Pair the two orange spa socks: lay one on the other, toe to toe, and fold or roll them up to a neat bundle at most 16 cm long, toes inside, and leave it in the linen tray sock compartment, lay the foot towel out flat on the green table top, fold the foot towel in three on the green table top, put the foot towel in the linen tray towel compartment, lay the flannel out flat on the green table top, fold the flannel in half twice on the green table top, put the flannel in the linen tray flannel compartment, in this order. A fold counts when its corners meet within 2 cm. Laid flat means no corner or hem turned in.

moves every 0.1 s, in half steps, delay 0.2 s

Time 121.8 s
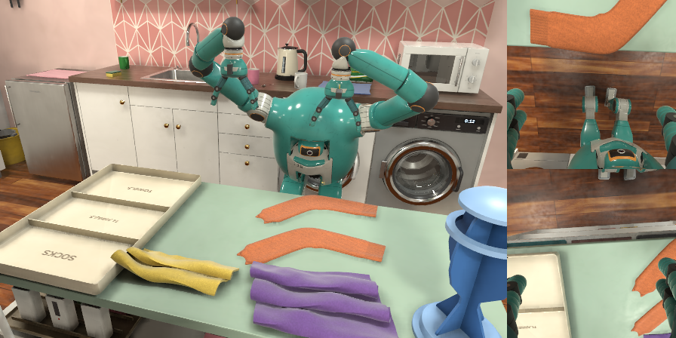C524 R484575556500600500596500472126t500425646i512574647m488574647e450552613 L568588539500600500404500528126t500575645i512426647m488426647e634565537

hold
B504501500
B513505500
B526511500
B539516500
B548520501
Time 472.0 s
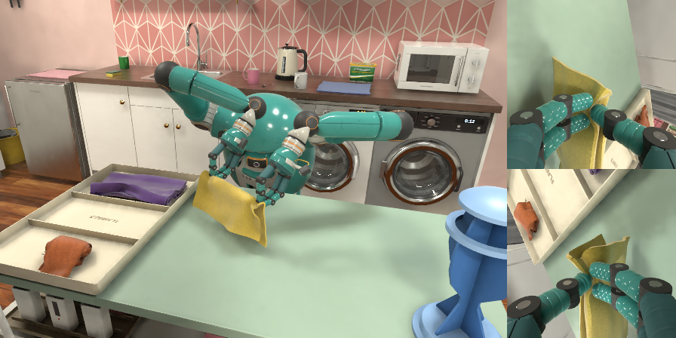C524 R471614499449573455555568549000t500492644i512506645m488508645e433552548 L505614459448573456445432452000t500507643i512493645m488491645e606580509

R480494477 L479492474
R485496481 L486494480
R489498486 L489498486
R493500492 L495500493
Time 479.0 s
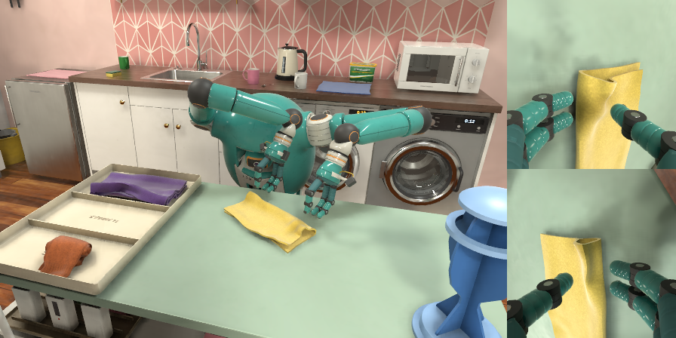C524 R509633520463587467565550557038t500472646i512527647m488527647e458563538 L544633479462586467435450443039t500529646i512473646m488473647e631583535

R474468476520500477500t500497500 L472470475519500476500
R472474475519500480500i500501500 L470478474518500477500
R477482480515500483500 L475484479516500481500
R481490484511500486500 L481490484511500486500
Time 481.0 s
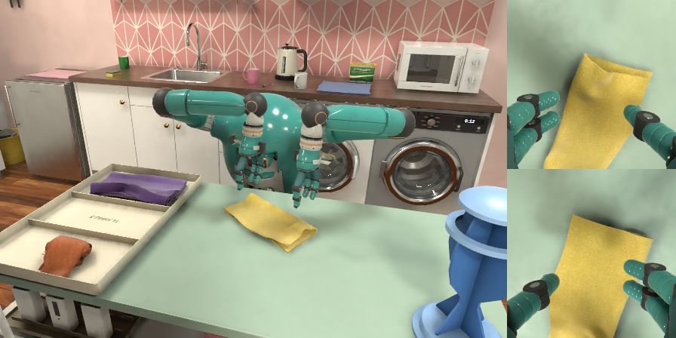C524 R496623502492599491550512586064t500459646i512540647m488540647e432571537 L536623479492599491450488414064t500541646i512460646m488460647e609578512

R497500470503466499500 L491500522504468500500
R497500470503466499500 L489500522504466500500
R499500470503468499500 L489500519504466500500
R502502472504468500500 L487500518504468500500
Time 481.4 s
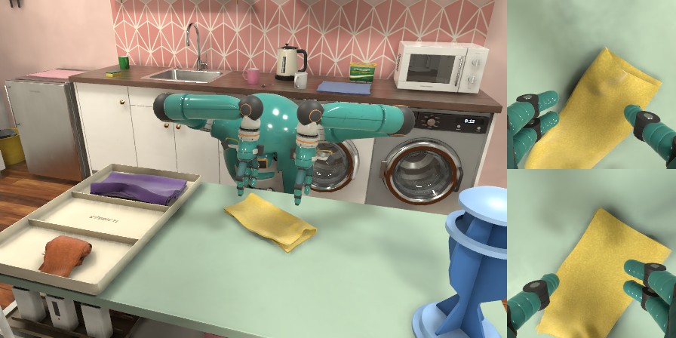C524 R495623495494600493527508596064t500459646i512540647m488540647e433574535 L535623483494600492472491404064t500541646i512460646m488460647e608577512

R504504473504466500500 L487502518504468500500
R505504476503466499500 L485502517504468500500
R507504477503468499500 L484502514504468500500
R509504478503468499500 L484504514505468498500
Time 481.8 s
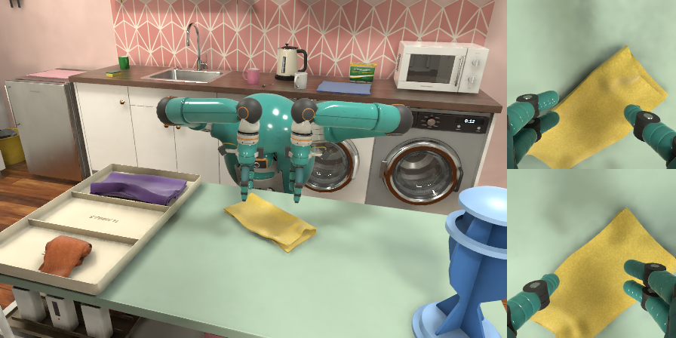C524 R495623489496600495503505600064t500459645i512540647m488540647e436577533 L532623488496600494497494400064t500541646i512460646m488460647e605576511

R510506480504466502500 L483506512505466498500
R510506480504466502500 L481506511503466499500
R511508481503468499500 L481508511503468499500
R514510485503468499500 L481510511504468500500
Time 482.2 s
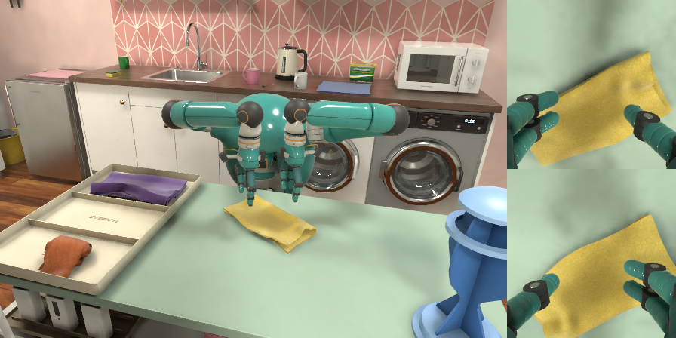C524 R497624484497600497478502597064t500459645i512540647m488540647e441579532 L528624491498600497522497402064t500541646i512460646m488460647e602575509

R513510486503468499500 L480510508504468500500
R514510489503472499500 L481508506504470502500e485492495
R512508493503474499500 L482508505502474501500
R512506495503476499500 L486508502503478499500
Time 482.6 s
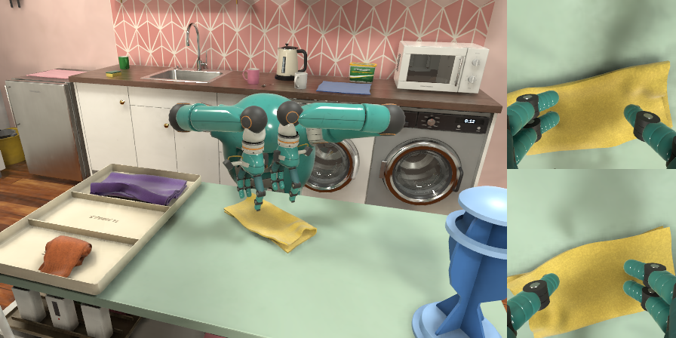C524 R500626481498600499455500589064t500459646i512540647m488540647e446581531 L524626493499600499545500411064t500541646i512460646m488460647e598574507

R509506495503482499500 L490508502503482499500
R506504496502484501500 L491506500502484501500
R505504498502488501500 L493504501502488501500
R504502497500492500500 L496502500502492501500
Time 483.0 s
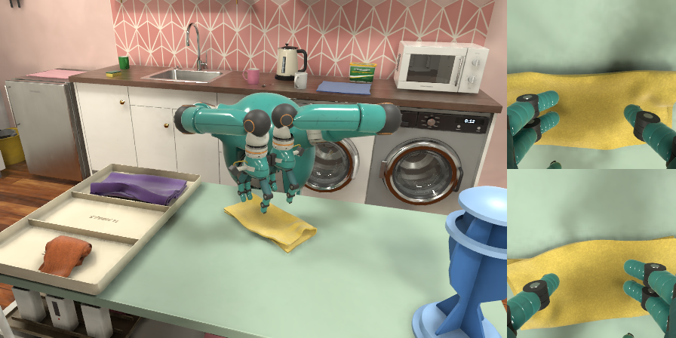C524 R502628480499600502440498580064t500459646i512540647m488540647e450582530 L521627494499600501560501420064t500541646i512460646m488460647e595574506

R503502499500494500500
R500500500500498500500 L500500500500498500500
hold
L500500500
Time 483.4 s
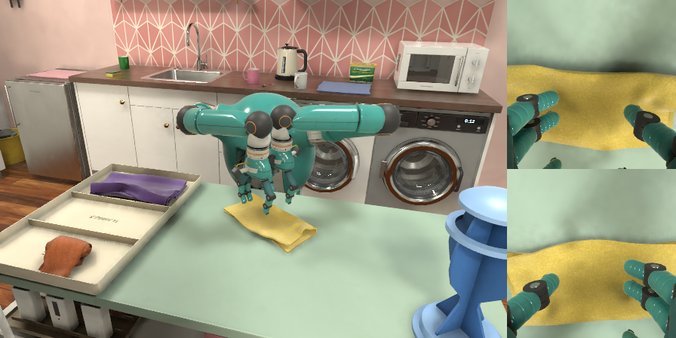C524 R503628479498600502434497575064t500459646i512540647m488540647e452583530 L520628494498600502565502424064t500541646i512460646m488460647e594574506

R502500501
R503504504 L499504502
R504510506501500498500 L500510504
R505516509 L502516505499500502500
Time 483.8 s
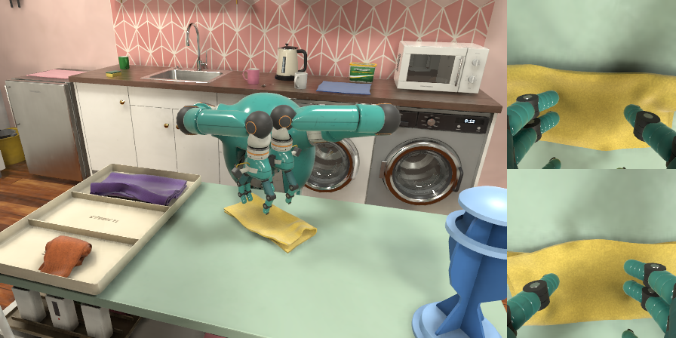C524 R503628479498600502434497575064t500459646i512540647m488540647e452583530 L520628494499600502565502424064t500541646i512460646m488460647e594574506

R508520511502500496500 L501520507496500503500
R508524511504500497500 L501526507496500503500
R505526507504500497500 L500530504496500503500
R505530504502500496500 L499532502498500504500
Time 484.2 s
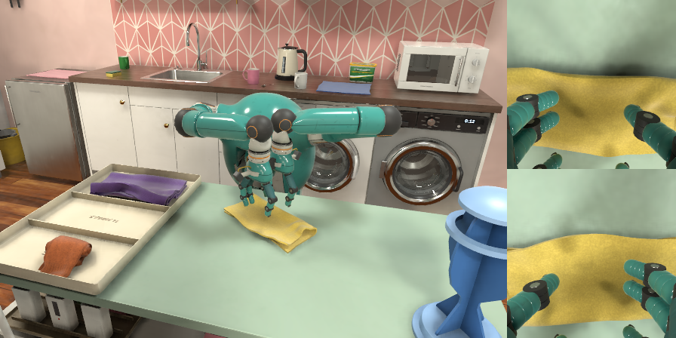C524 R505632482500600503434498575064t500459646i512540647m488540647e450584529 L520632495497600500565502424064t500541646i512460646m488460647e595575506

R502530501502500496500 L499530502498500504500
R500530500 L499530502
R499532502 L501528503
R498530499 L500526500
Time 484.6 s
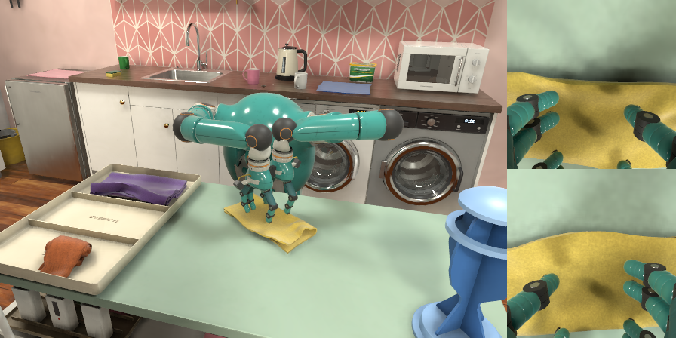C524 R506638482502600505434498575064t500459646i512540647m488540647e449588529 L520638496495600498565502424064t500541646i512460646m488460647e597577505

R498526499 L500524500e498502499
R500520500 L499520502
R500514500 L499514502
L500510500
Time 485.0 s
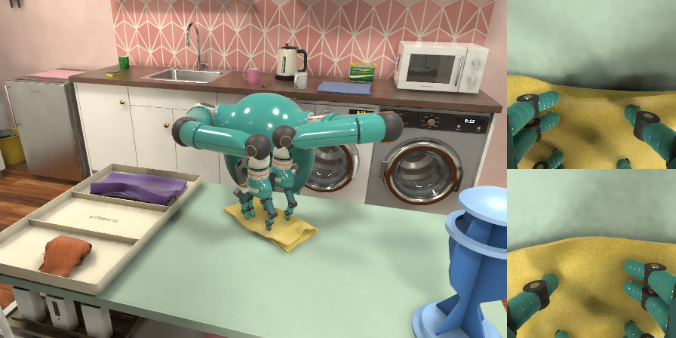C524 R505644482502600505434498575064t500459645i512540646m488540647e448592528 L520644496495600498565502424064t500541646i512460646m488460647e597579505

Li500500501
R499510502t500506499i500496500m500495499 Lt500493499i500505500m500505500
Rt500513498i500490499m500490498 Lt500486498i500510499m500511499
R500508500t500522496i500483498m500483498 Lt500477495i500518497m500518497
Rt500528493i500477496m500478496 Lt500473492i500523495m500522495
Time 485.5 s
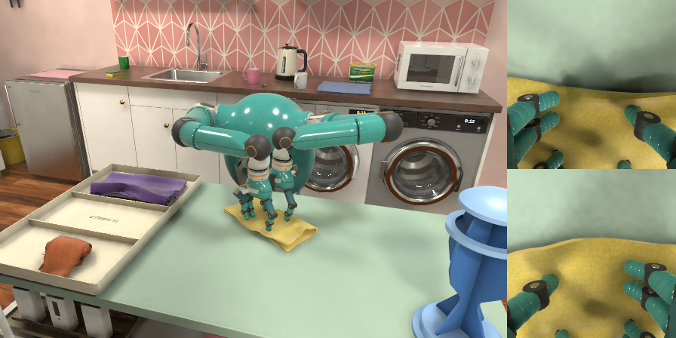C524 R505645483502600505434498575063t500460645i512539646m488539647e447592528 L520644496495600498565502424063t500541645i512461646m488461646e597579505

Rt500522494i500480496m500481496 Lt500479494i500519496m500518496
Rt500511498i500487498m500488498 Lt500490498i500511498m500511498
Rt500500502i500495501m500496501 Lt500501502i500502501m500502501
R501502498502500501500t500497503i500499502 Lt500509505i500495503m500494503
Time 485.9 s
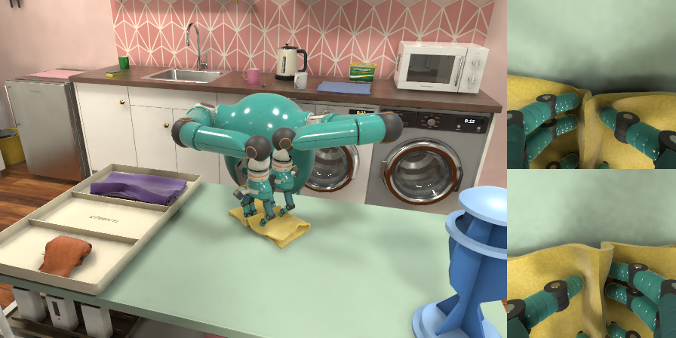C524 R505645483502600505434497575015t500487639i512519643m488519643e447592528 L520645496495600498565502424014t500513639i512482643m488482643e597579504

Rt500495503i500502502m500502502 Lt500514506i500491504m500490504
Rt500492504i500505502m500505502 L501502498502500501500t500510504i500493503m500493503
Rt500489504i500507503m500507503 Lt500508503i500494503m500495503
R500504500t500493503i500504502m500504502 L503506499t500501502i500499502m500500502
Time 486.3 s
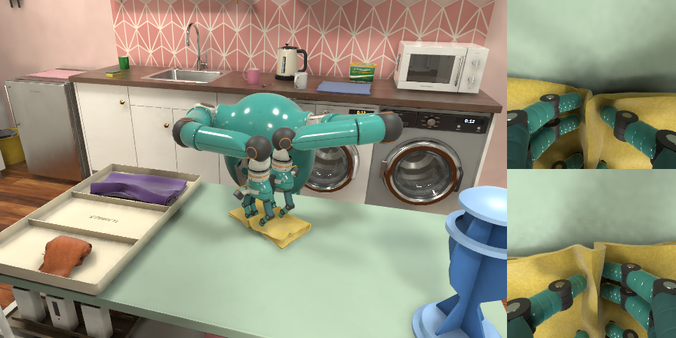C524 R505645483502600506434497575012t500487642i512516644m488516644e448592528 L520645496495600498565502424021t500519643i512481644m488481645e597579505

Rt500494503i500504503m500503502 Lt500494499i500504499m500504499
R498506499502500501500t500500502i500500502m500499501 L501506498502500501500t500484495i500512497m500512496
Rt500507498i500496499m500494498 Lt500476489i500519493m500519493
Rt500517493i500488496m500486495 Lt500479490i500518494m500518494
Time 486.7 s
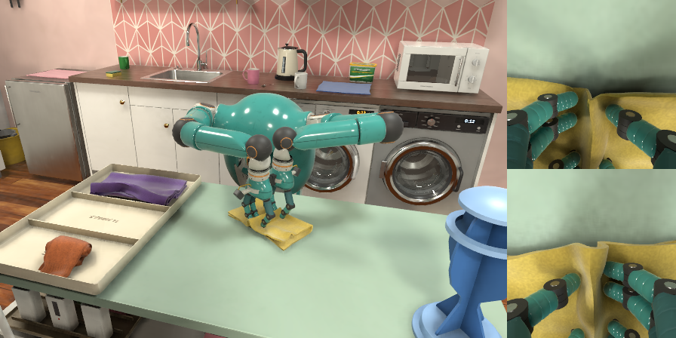C524 R505645483502600506434497575022t500480645i512519646m488519646e448592528 L520644496494600499565503424026t500522645i512479646m488478647e597579505

Rt500525488i500480492m500480492 Lt500483492i500516494m500514495
R498506499 L502502501498500499500m500513495
Rm500485494 Li500516494
Rt500518491i500486495 L500504500t500483492m500513495
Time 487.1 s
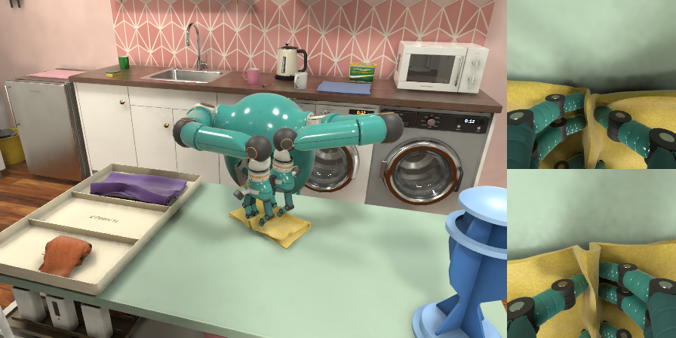C524 R505645483502600506434496575005t500490642i512512644m488511644e448592528 L520645496494600500565504424005t500510641i512487644m488489644e597580505

hold
Rm500485494 Lm500514495
Ri500485494 Lt500482491i500517493
Lm500514494
Rt500519490
Lm500514494
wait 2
R497502501498500499500
R497500501t500516492i500487495m500487495
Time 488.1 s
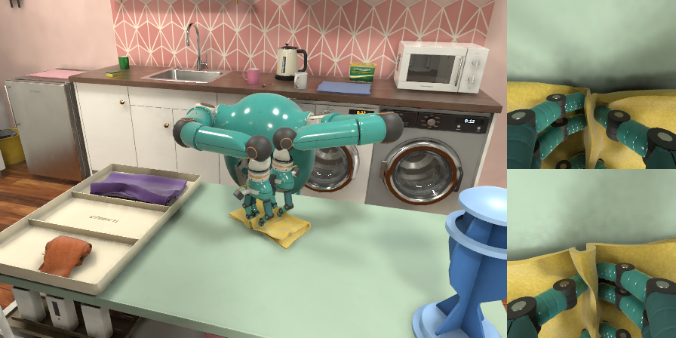C524 R505645483502600506434496575004t500490643i512511644m488511644e448592528 L520645496494600499565503424005t500510642i512487645m488489644e597580505

R499498497t500511495i500491497m500491497
R503494495t500509497i500493498m500492498
R504494493t500505498i500496499m500496499
R504498493502500501500t500497500i500502500m500502500
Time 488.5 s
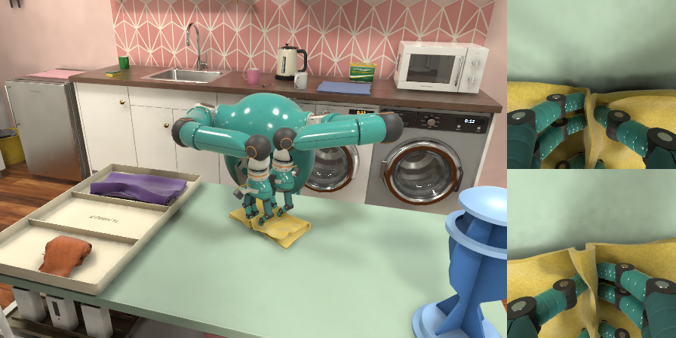C524 R505644483502600506434497575004t500490643i512511645m488511645e448592528 L520645496494600499565503424005t500510642i512487645m488489644e597580505

R504504495503500504500t500492502i500506501m500507501
R502508496505500504500t500492502i500507501m500507501
R501510498t500493502i500507502m500506501
R500510500502500501500t500494501
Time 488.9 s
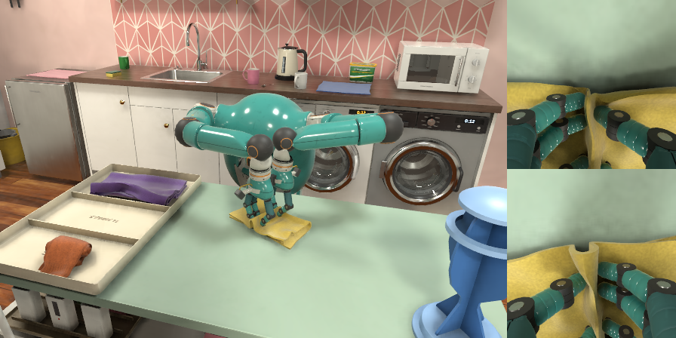C524 R506644482501600507434495575011t500486644i512514645m488514646e451592528 L520645496494600499565503424005t500510642i512487645m488489644e597580505

R500510500i500504501
R500510500502500501500t500497501i500502500m500501500
Rt500504499i500496499m500496499
R496508503t500512496i500490497m500490497
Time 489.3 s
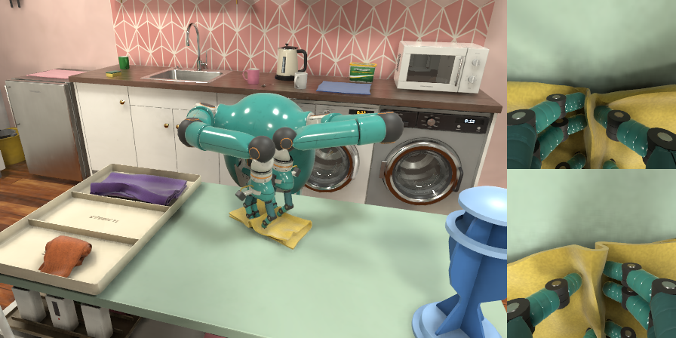C524 R506644482500600508434494575019t500482644i512518646m488518646e452592528 L520645496494600499565503424005t500510642i512487645m488490644e597580505

R496508505t500520491i500484494m500483494
R496506505500500500500t500521490i500483493m500483493
R496506505498500499500t500518491i500485494m500485494
hold
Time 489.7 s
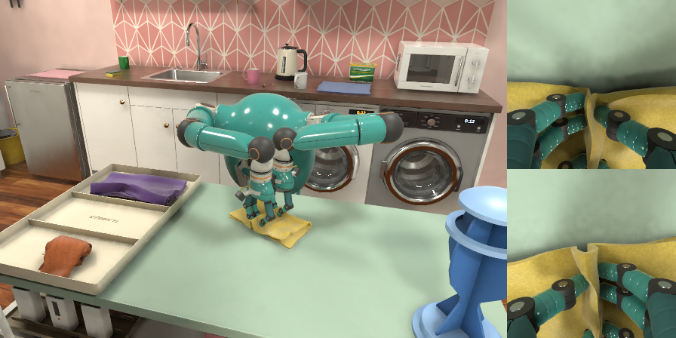C524 R506645482500600509434493575005t500490642i512512644m488512644e452592528 L520645496494600499565503424005t500510642i512487645m488490644e597580505

R496504503t500518491
Ri500485494m500485494
hold
hold
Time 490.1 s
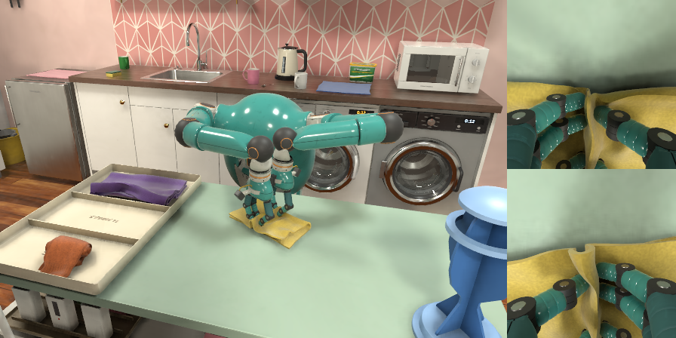C524 R505645483500600508434494575004t500490642i512511644m488511644e450592528 L520645496494600499565503424005t500510642i512487645m488490644e597580505

R498506499
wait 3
R498504499495500496500
R496502498491500491500t500516492i500487495m500487494
R498502499486500487500t500511495i500491497m500491496
R499502497481502484500t500509497i500493498m500493498
